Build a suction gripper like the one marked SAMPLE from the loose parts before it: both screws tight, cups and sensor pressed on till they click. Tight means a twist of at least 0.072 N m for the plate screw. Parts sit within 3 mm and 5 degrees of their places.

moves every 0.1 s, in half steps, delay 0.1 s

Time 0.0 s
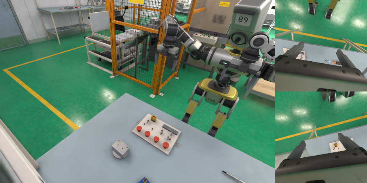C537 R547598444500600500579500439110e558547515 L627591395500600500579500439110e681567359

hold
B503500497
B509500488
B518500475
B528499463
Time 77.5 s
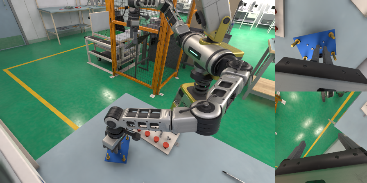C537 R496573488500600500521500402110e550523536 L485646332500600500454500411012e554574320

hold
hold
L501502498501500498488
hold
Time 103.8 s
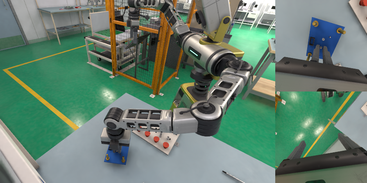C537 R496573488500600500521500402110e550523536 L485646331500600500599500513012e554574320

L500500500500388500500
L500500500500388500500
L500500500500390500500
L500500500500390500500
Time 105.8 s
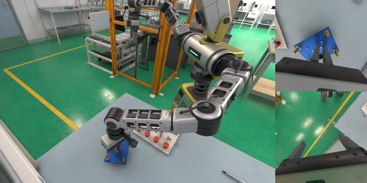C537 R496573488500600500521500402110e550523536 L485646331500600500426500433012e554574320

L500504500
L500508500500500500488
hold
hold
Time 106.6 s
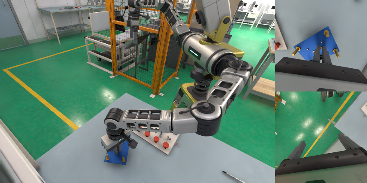C537 R496573489500600500521500402110e550523536 L485647331500600500416500446007e554574320

L500502500500614500500
L500502500500618500500
L500504500500618500500
L500504500500618500500
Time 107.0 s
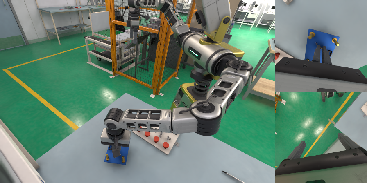C537 R496573489500600500521500402110e550523536 L485647331500600500405500530007e554574320

L500506500500618500500
L500508500500616500500
L500512500500616500500
L500514500500618500500
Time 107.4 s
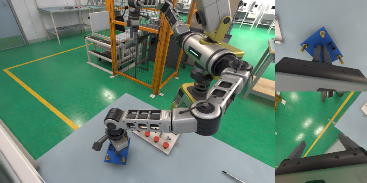C537 R497573489500600500521500402110e550523536 L485647331500600500463500593007e554575320

L501514498500618500500
L501516498500618500500
L501516498500618500500
L501516498500618500500e497500501
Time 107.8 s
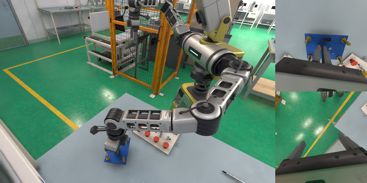C537 R497573489500600500521500402110e550523536 L485647331500600500549500587007e554575320

L501516498500618500500
L501514498498618499500
L501514498498618499500
L501514498500620500500
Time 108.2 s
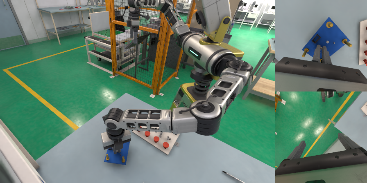C537 R497573489500600500521500402110e550523536 L485647331500600500599500516007e554574320

L501514498500620500500
L501514496500618500500
L501514498499618497500
L503514499499616497500
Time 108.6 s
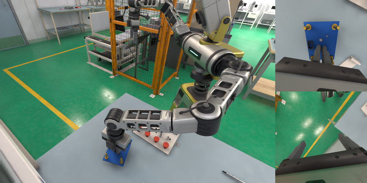C537 R497573489500600500521500402110e550523536 L485647331500600500574500433008e554575320

L503514499501606498500
L500514500500592500500
L500514500500566500500
L500514500501540498500
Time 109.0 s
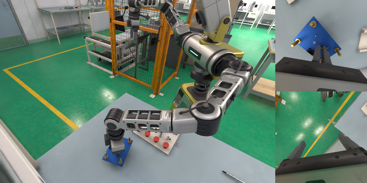C537 R497573489500600500521500402110e550523536 L485647331499600500517500401007e554575320

L502514501501520498500
hold
hold
L501508503
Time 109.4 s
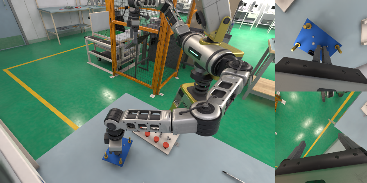C537 R497573489500600500521500402110e550523536 L485647331500600500508500400007e554575320

L501502503501500498514
L501500503501500498505
L501496498
L502476501
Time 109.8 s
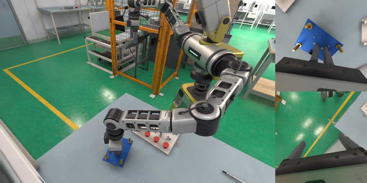C537 R496573488500600500521500402110e550523536 L485647331501600500508500400012e554575320

L503450508499492502508
L524434528500460500500e521460478
L544432549500426500509
L557448564500412500500
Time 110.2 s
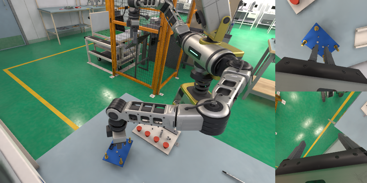C537 R496573488500600500521500402110e550523536 L490634337500600500536500407029e558568316

L565472576500410500500
L570488582501410498503
L573502585503408499500
L573512585503408499500e503500497
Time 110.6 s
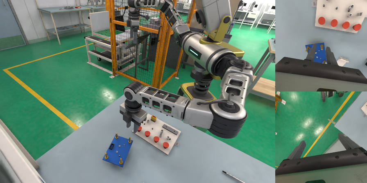C537 R496573489500600500521500402110e550523536 L504631354500600500587500451032e562566312

L571520583501410498500
L570524582501412498500
L570528582500410500500
L568538579500408500500
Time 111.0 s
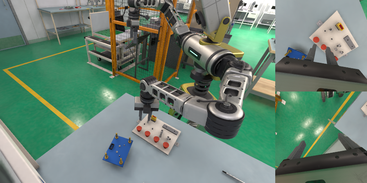C537 R496573488500600500521500402110e550523536 L520636373500600500599500516032e560568314

L567544577500408500500e476548525
L553546563503410499500e482558525
L536544541502414501500e490552520
L519532522500440500500
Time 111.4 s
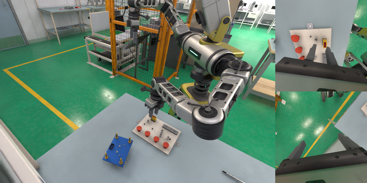C537 R496573489500600500521500402110e550523536 L531645386500600500567500574032e556579319

L507512509500474500500
hold
hold
L498514499
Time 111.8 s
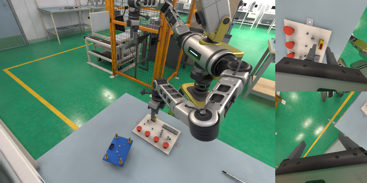C537 R496573488500600500521500402110e550523536 L532647387500600500558500581032e556581320

L496526499500502500500
L498526499
L500520500
L502512501
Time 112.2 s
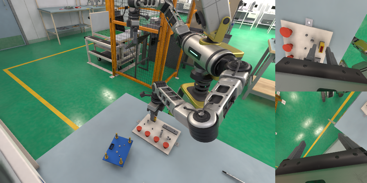C537 R496573488500600500521500402110e550523536 L532652387500600500559500581032e556583320

L500504500
hold
L500500500500500500468
hold
hold
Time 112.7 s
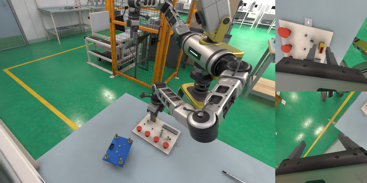C537 R496573488500600500521500402110e550523536 L532653387500600500559500581014e556584320

hold
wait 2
L500474500
L498444499500504500500
L492410493500522500500
